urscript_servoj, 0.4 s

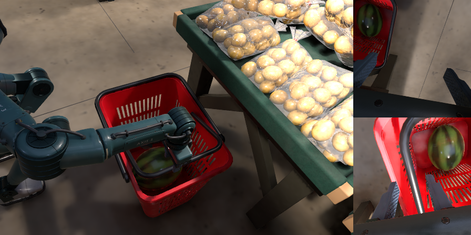R joints 88 71 -100 71 93 -78 3, 464 -536 558, 0 0 -100, 6 100 0, 45. L joints 104 3 -69 65 95 -115 65, 481 -8 839, 0 0 -100, 0 100 0, 110. Torso joints 58. Camera 222 -820 1271, 38 47 -79, 86 -50 11
servoj([1.5355, 1.2378, -1.7477, 1.2404, 1.6291, -1.3672, 0.0559]) # right
rq_move(150) # right
servoj([1.8198, 0.0600, -1.2076, 1.1344, 1.6503, -2.0141, 1.1395]) # left
rq_move(0) # left
set_torso([0.058])

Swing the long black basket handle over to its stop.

servoj([1.5551, 1.2406, -1.7445, 1.3179, 1.6086, -1.3930, 0.1330]) # right
rq_move(149) # right
servoj([1.8485, 0.1193, -1.2678, 1.1904, 1.7180, -1.9785, 1.1452]) # left
set_torso([0.059])
